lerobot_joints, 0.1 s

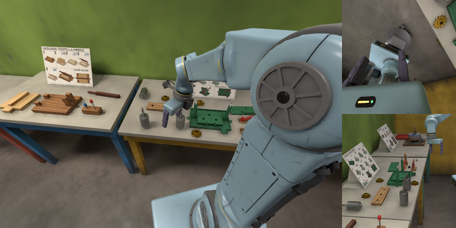R joints 8 -1 12 121 -8 68 122, 392 55 303, 2 15 -99, 62 -78 -11, 72. Torso joints 505. Base. Camera 19 166 695, 69 -16 -71, -22 -97 0
{"j1.pos": 7.8, "j2.pos": -1.2, "j3.pos": 12.0, "j4.pos": 121.5, "j5.pos": -8.2, "j6.pos": 68.5, "j7.pos": 121.7, "grip.pos": 100, "t1.pos": 505.0, "forward.pos": 0.0, "left.pos": 0.0, "turn_left.pos": 0.0}

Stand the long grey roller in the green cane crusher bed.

{"j1.pos": 7.6, "j2.pos": -0.3, "j3.pos": 12.2, "j4.pos": 121.4, "j5.pos": -6.6, "j6.pos": 65.9, "j7.pos": 122.7, "grip.pos": 100, "t1.pos": 505.0, "forward.pos": 0.1, "left.pos": 0.0, "turn_left.pos": 0.0}
